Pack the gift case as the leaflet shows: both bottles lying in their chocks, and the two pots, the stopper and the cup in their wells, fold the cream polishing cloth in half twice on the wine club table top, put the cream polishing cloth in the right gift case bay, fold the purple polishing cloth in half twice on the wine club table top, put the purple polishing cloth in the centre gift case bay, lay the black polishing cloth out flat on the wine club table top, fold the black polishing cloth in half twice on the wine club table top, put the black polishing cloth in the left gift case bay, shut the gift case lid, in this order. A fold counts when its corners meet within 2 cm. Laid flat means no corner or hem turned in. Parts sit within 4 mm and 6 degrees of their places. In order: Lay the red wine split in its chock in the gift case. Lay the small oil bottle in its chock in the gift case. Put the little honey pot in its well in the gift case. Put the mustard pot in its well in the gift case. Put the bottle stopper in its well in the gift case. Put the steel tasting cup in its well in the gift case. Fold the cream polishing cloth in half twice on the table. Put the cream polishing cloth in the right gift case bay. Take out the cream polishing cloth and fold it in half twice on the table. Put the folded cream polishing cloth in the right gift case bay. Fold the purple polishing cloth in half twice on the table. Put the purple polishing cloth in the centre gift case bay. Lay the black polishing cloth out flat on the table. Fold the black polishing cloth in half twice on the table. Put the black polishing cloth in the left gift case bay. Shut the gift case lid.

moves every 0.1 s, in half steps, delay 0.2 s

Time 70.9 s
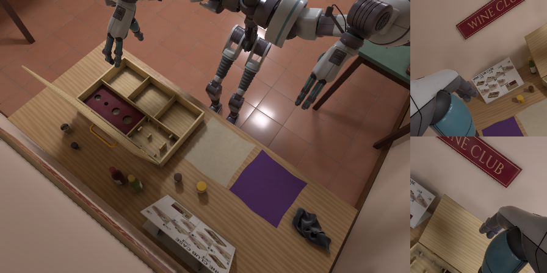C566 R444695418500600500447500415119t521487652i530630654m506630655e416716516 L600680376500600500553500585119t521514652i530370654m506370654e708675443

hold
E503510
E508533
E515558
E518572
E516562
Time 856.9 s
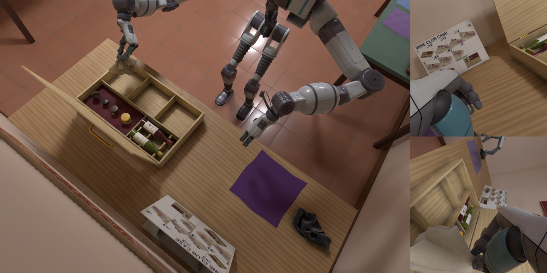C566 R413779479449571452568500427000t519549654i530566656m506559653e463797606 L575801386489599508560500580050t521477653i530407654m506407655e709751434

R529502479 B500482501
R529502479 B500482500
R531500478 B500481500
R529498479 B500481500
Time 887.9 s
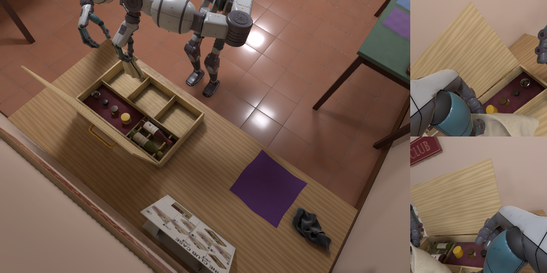C566 R389769495561564454440500420055t521520653i530596654m506596654e393802633 L427762466514598489560500580000t521450651i530431653m506432653e550716473

R521504509498490528500
R525504511497488534500
R531504512499488536500
R529506513499488536500
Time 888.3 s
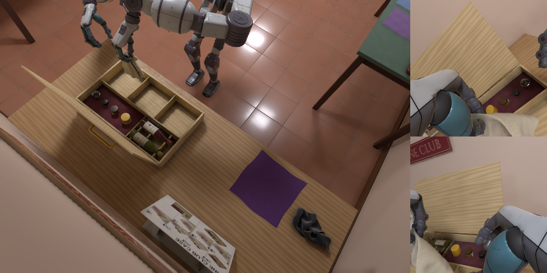C566 R392770496554572456445491417055t521520653i530596654m506596654e392801634 L427762466514598490560500580000t521450651i530431653m506432653e550716473

R529506513497488537500
R529508513497486537500
R531508512499486536500
R530506511497488534500
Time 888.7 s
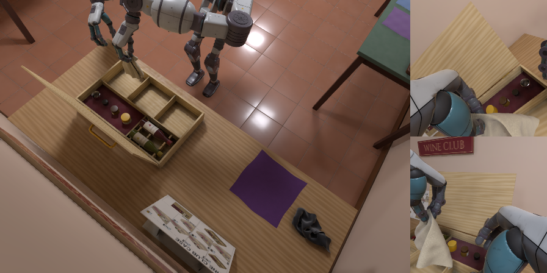C566 R397772499537583459456476413055t521520653i530596654m506596654e390800638 L427762466514598490560500580000t521450651i530431653m506432653e550716473

R530506511496488535500
R531508512497486537500
R529508513499486536500
R529508513499488536500
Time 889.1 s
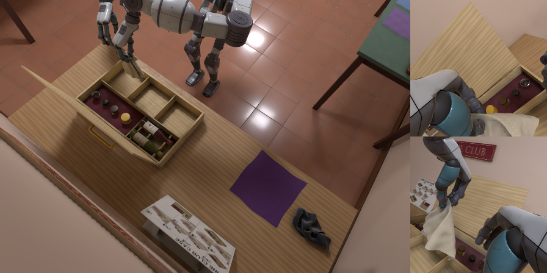C566 R403774501518590459472465411055t521520653i530596654m506596654e389799641 L427762466514598490560500580000t521450651i530431653m506432653e550716473

R529510513499488536500
R529510513497486537500
R531510515497486537500
R532508514497488534500
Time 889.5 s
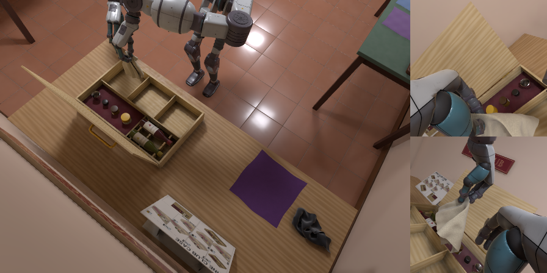C566 R408776504498591459490459409055t521520653i530596654m506596654e387797644 L427762466514598490560500580000t521450651i530431653m506432653e550716473

R531508509497488534500
R531508505499486536500
R530508501499486536500
R532508497497488537500i500499500
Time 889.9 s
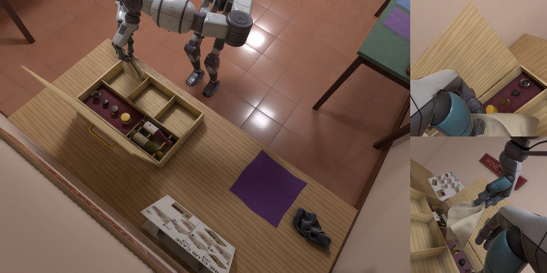C566 R413777506478587456509457410055t521520653i530596654m506596654e387796647 L427762466514598489560500580000t521450651i530431653m506432653e550716473

R533508491497488537500
R532506487499488536500t500501500m500499500
R531506485499488536500
R531508485499486536500
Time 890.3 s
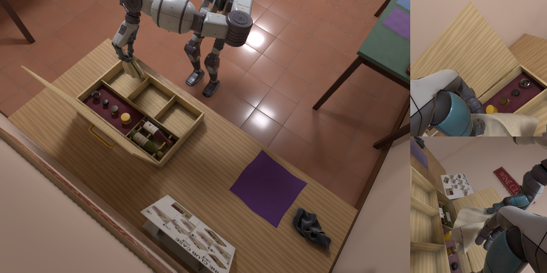C566 R419778505460578451528460413055t521520653i530595654m506596654e386796646 L427762466514598489560500580000t521450651i530431653m506432653e550716473

R532506487497486537500t501503500i500498500
R531506488496488535500t500501500i500499500
R532508487496488535500t500503500i500499500
R531508485499486536500t500500501m500499500
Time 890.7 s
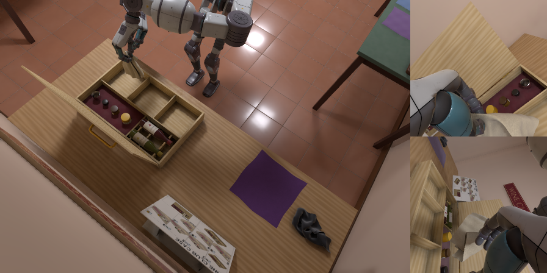C566 R425779502446565446546469417052t521522653i530594654m506595654e387796642 L427762466514598489560500580000t521450651i530431653m506432653e550716473

R529508486499486536500
R529506486497488537500t500499500
R531506488497488537500
R529506486499488536500
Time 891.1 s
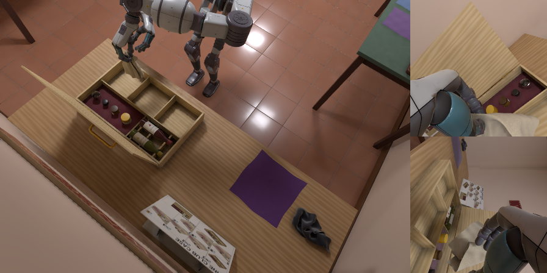C566 R431780499437549440559481422051t521522654i530594654m506594654e387796638 L427762466514598489560500580000t521450651i530431653m506432653e550716473

R527506486499488536500
R523506481497488534500
R516504478498492521500
R510502476
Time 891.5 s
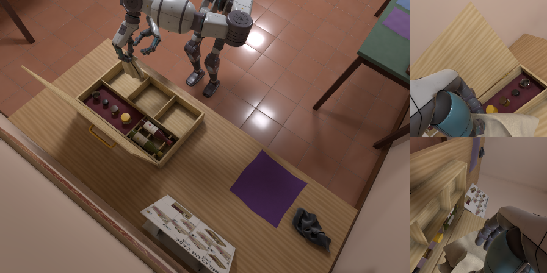C566 R436780495432530434569496428051t521522653i530594654m506594654e388796634 L427762466514598489560500580000t521450651i530431653m506432653e550716473

R504500485
hold
hold
R500500500
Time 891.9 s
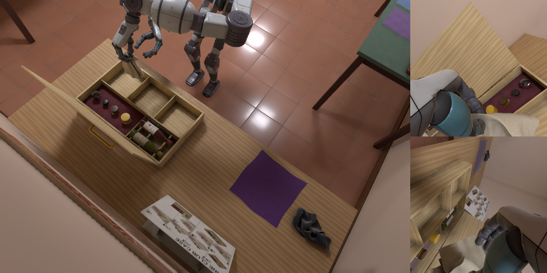C566 R438780491432526432571500429051t521522653i530594654m506594654e389796631 L427762466514598489560500580000t521450651i530431653m506432653e550716473

hold
hold
hold
hold
hold
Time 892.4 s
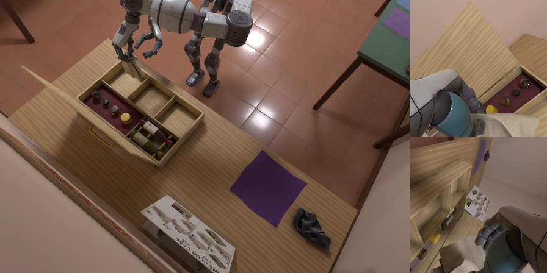C566 R438780491432526432571500429051t521522653i530594654m506594654e389796631 L427762466514598489560500580000t521450651i530431653m506432653e550716473

hold
hold
hold
hold
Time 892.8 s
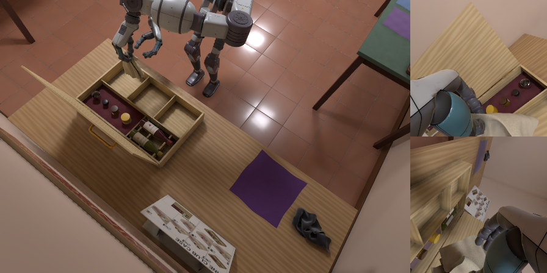C566 R438780491432526432571500429051t521522653i530594654m506594654e389796631 L427762466514598489560500580000t521450651i530431653m506432653e550716473

hold
R494502495
R486504488
R482504481
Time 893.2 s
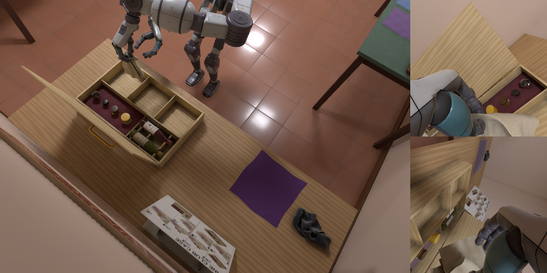C566 R438780491432526432571500429051t521522653i530594654m506594654e389796631 L427762466514598489560500580000t521450651i530431653m506432653e550716473

R479506478t500502500i500499500m500499500
R477508475t500501500i500500501m500501500e491490494
R477510475t500504500i500498500m500499500
R477508475t500501500i500499500
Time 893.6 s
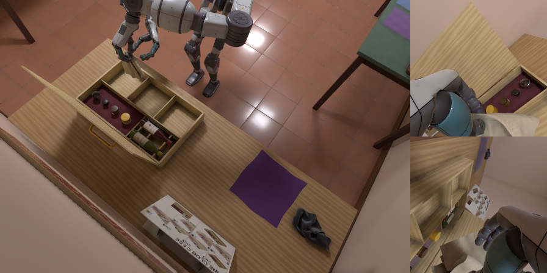C566 R434782487431526432571500429050t521523653i530593654m506593654e388796630 L427762466514598489560500580000t521450651i530431653m506432653e550716473

R480506475499498498500m500500501
R483506480t500504499i500497499m500499500
R487506489t500501500i500499500
R494502495m500499500
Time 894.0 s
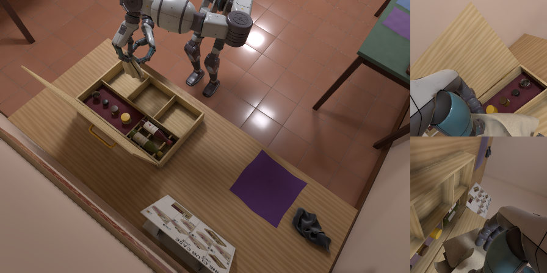C566 R430783482432526431571499430048t521524653i530592654m506593655e387794629 L427761466514598489560500580000t521450651i530431653m506432653e550717473

Rt500503500i500498500m500498500
R500500500t500500501i500499500m500499500
Rt500501500
Rt500504500i500497500m500498500
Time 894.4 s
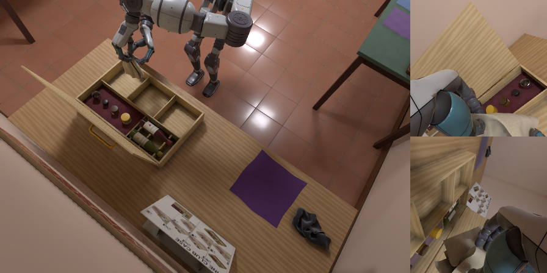C566 R428784481432526431571499430044t521527653i530590654m506592654e387794629 L427762466514598489560500580000t521450651i530431653m506432653e550717473

Rt500503500i500498500m500497500
Rt500503500i500496500m500496500
Rm500495500
Rt500503499i500499500m499500500
Rt500501500m499500500
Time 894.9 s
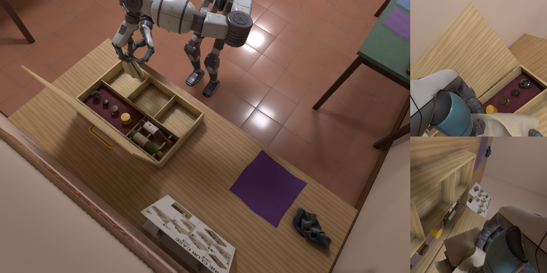C566 R428784481432526431571499430038t522530653i530587654m506589654e387794629 L427762466514598489560500580000t521450651i530431653m506432653e550717473

Rm499500500
Rt500503500i500497500m500498500
Rt500502500i500498500m501497500
Rt500504500i500496500m501495500
Ri500496500
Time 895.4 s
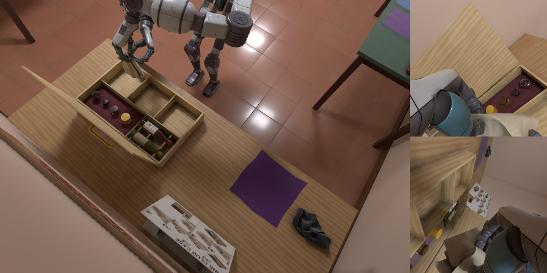C566 R428784481432526431571499430033t522533653i530585654m505586654e387794629 L427762466514598489560500580000t521450651i530431653m506432653e550717473

Rm500496500
Rt500502500i500499500m500499500
Rt499500500
Rt500501500i500499500
Rt500505499i500497500m500498500
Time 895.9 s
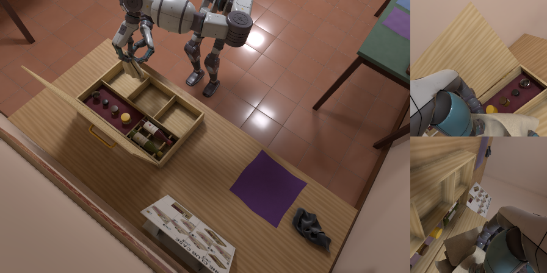C566 R428784481432526431571499430025t522536653i530581654m506581654e387794629 L427762466514598489560500580000t521450651i530431653m506432653e550717473

Rt500502500i500498500m500497500
Rt500504500i500496500m500495500
Rt500499500i500501500m499500500
Rt500503499i500497499m500500499
Rt499500500i500499500m500499500
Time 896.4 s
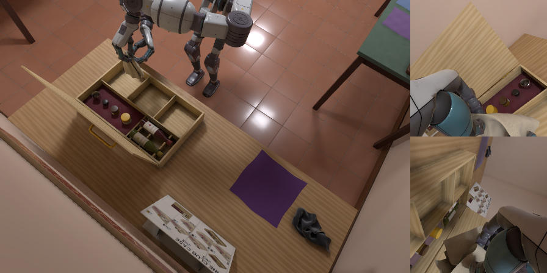C566 R428784481432526431571499430020t522539653i530579654m506579654e387794629 L427762466514598489560500580000t521450651i530431653m506432653e550717473

Ri500500501m500499500
Rt500503499i500499500m500498500
Rt501509498i500495498m500497499
Rt501510498i500494498
hold
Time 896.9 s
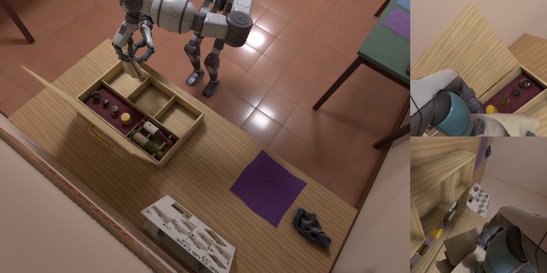C566 R428784481432526431571499430016t521541652i530577654m506577654e387794629 L427762466514598489560500580000t521450651i530431653m506432653e550717473

Ri500498500m500498500
Ri500498500
Rt500502500m500498500
Ri500498500m500498500
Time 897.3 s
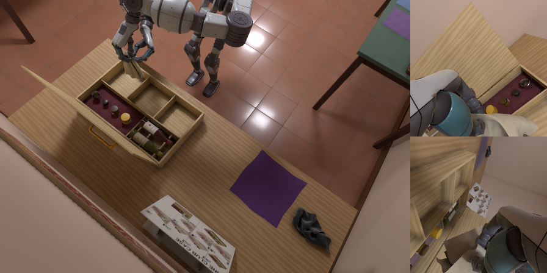C566 R428784481432526431571499430003t522549651i530571653m506574653e387794629 L427762466514598489560500580000t521450651i530431653m506432653e550717473

Ri500498500m500498500
Rt500502499i500498500m500498500
Rt500503499i500497500m500498500
Ri500497499
hold
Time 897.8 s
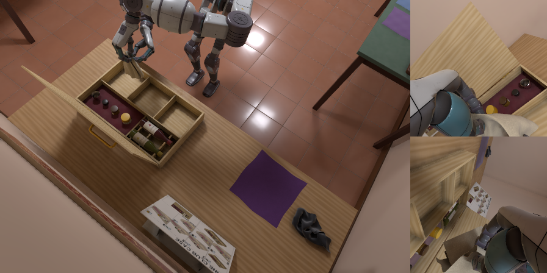C566 R428784481432526431571499430000t522550651i530570653m506572653e387794629 L427762466514598489560500580000t521450651i530431653m506432653e550717473

Rt500504499m500498500
hold
hold
Ri500496499m500499499
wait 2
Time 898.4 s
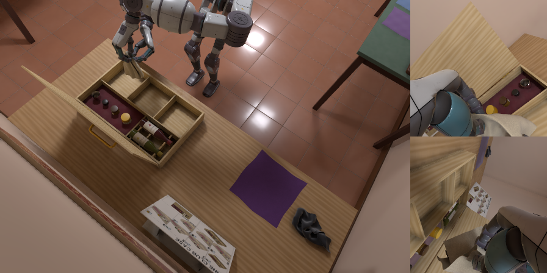C566 R428784481432526431571499430000t522551651i530570653m506570654e387794629 L427762466514598489560500580000t521450651i530431653m506432653e550717473

hold
hold
R500496500503500498500 L499500498501506502500
R500494503508500494500 L496502498504514502500
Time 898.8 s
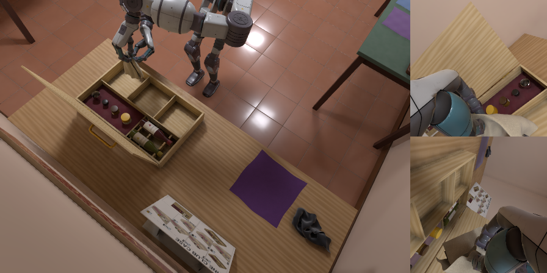C566 R428784481432526431571499430000t522551651i530570653m506570653e387794629 L427762466514598489560500580000t521450651i530431653m506432653e550717473

R498492504510498490500 L493504497505522504500
R498492504512498489500 L490504497508526504500
R495490504512498489500 L489504498509528506500e522510496
R495490504513498488500 L489504498509530506500
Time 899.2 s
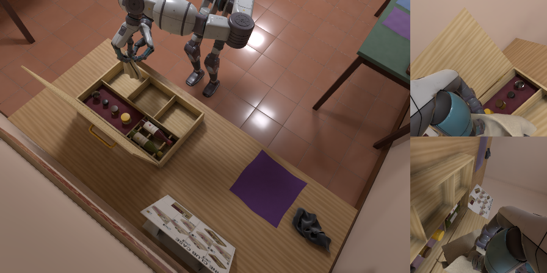C566 R428783482434532432572500430000t522551651i530569653m506570653e386791628 L426762465511599491569499572000t521450651i530431653m506432653e552718472

R495490504513498488500 L490504497507530507500
R496492505513498488500 L490506497509528506500
R495490504513498488500 L489504495509528506500
R494490505513496488500 L488504497508530504500
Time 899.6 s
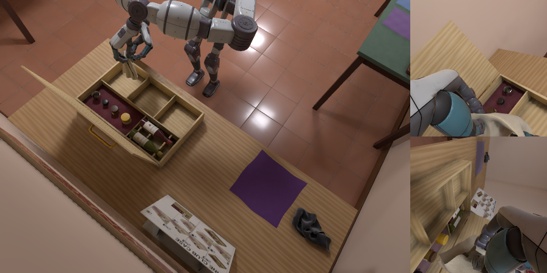C566 R428781483438544435573500431000t522551651i530569653m506570653e383785627 L424763465506600494583498556000t521450651i530431653m506432653e556721471

R495490504513496488500 L489506495506530505500
R495490504513498488500 L490504497507528507500
R495490504513498488500 L490504497509528506500
R495490504513498488500 L490506497509528506500e499516498
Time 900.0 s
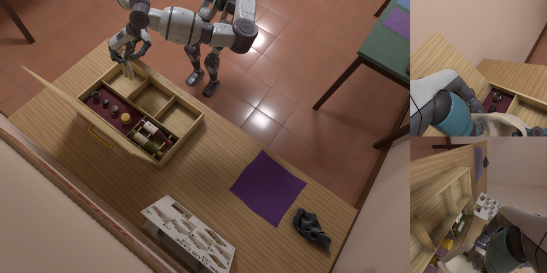C566 R427780484444554438574500433000t522551651i530569653m506570653e380779626 L421764465503600498593498538000t521450651i530431653m506432653e557725471

R495490504513498488500 L487506499508528504500
R495490504513498488500 L487508499508528504500
R494488502513498488500 L486506501510530503500
R496490501513498488500e491472491 L486510498510528500500
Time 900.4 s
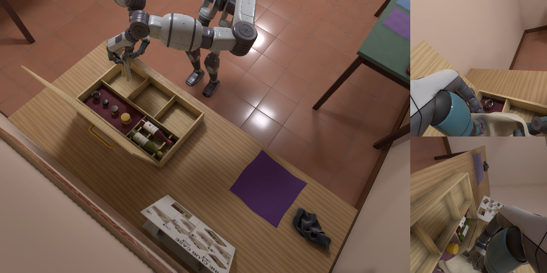C566 R426779485449564443575501434000t522551651i530569653m506570653e378775624 L419765465500600504598500518000t521450651i530431653m506432653e557729471

R496490501513498488500 L483508500509528499500
R492488503513498488500 L483508500508528497500
R492490503513498488500 L484510502508530497500
R492490503515496489500 L484510502508530497500
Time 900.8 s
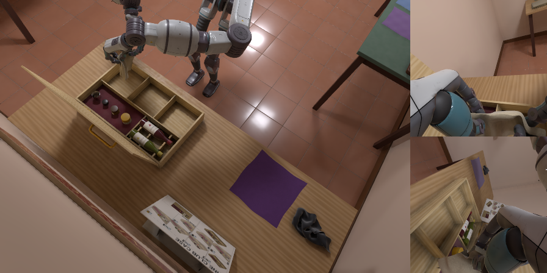C566 R425777485456573449576500435000t521551651i530569653m506570653e376770622 L416766465501599510600499498000t521450651i530431653m506432653e552733472

R494492502515496489500 L482508503510528497500
R494490502515498489500 L482508503510528497500
R494490502513498488500 L482508503508528497500e444500515
R492490503513498488500 L481508501508528497500e441496518
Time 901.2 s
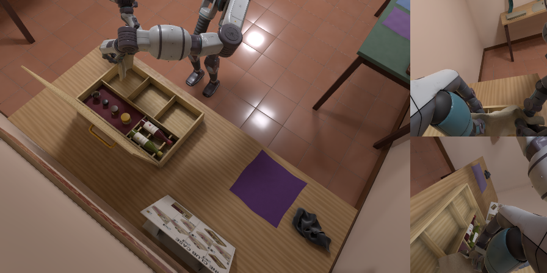C566 R424775486463581455578501437000t521551651i530569653m506570653e375766620 L413768466505599516597498477000t521450651i530431653m506432653e542736474

R492490503512498489500 L483508500508528497500e436496521
R492490503513498491500 L484510502508530497500
R491488501515498489500 L483508500508530497500
R494492502515498489500 L484510502508528497500
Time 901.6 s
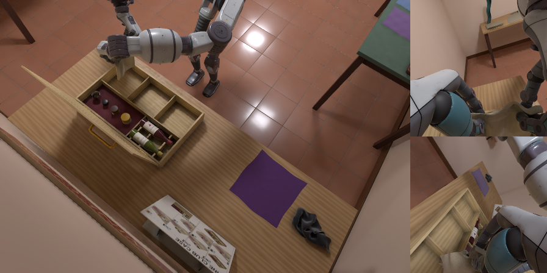C566 R423773487470588462579500438000t521551651i530569653m506570653e375763618 L409770466510597520590499457000t521450651i530431653m506432653e530737477

R496494501510498490500 L486506501506520498500
R498496501506498495500 L491502501503514498500
R498498501503500498500 L498502501
hold
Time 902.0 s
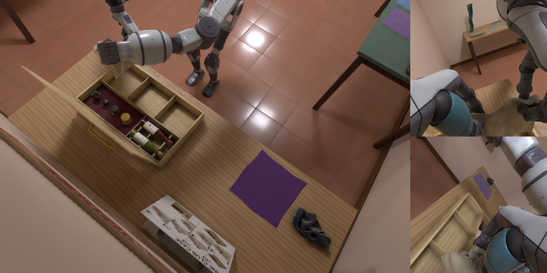C566 R422772488477592470580500439000t521551651i530569653m506570653e376761615 L406771466515596523582501442000t521450651i530431653m506432653e517736483

hold
L500500500
hold
hold
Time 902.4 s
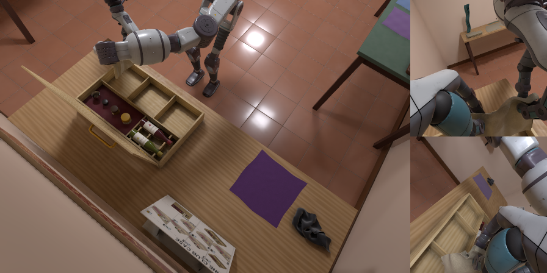C566 R422772488477593470580500439000t521551651i530569653m506570653e376761615 L406772466516596523580500441000t521450651i530431653m506432653e514736485

L500500500500502500500
hold
hold
hold
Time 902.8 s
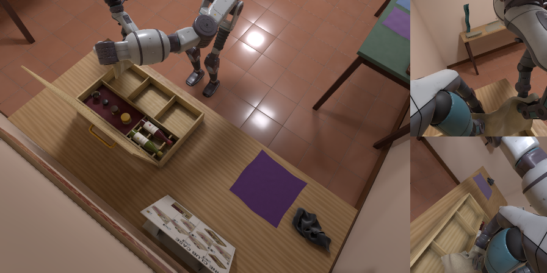C566 R422772488477593470580500439000t521551651i530569653m506570653e376761615 L406772466516596522580500440000t521450651i530431653m506432653e514735485

hold
hold
hold
hold
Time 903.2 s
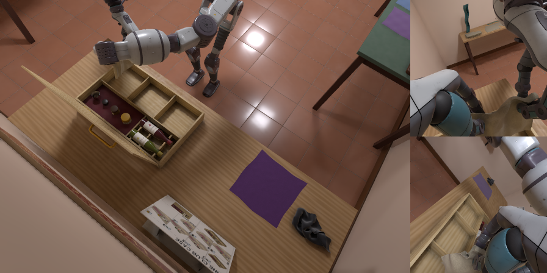C566 R422772488477593470580500439000t521551651i530569653m506570653e376761615 L406772466516596522580500440000t521450651i530431653m506432653e514735485

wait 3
R484502512502500499500 L484502512
R466506525505500496500 L468506523
R447510536506500495500 L448510537
R437514543508498494500 L438512544498500501500
R432514546509498491500e486496552 L433512551e451494531
